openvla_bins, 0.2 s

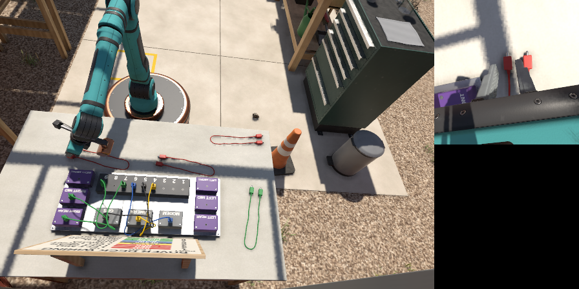R -593 23 1056, -64 39 66, 2 -85 52, 29. Camera 1889, 14 -51 -85

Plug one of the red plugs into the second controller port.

122 135 138 128 126 129 68
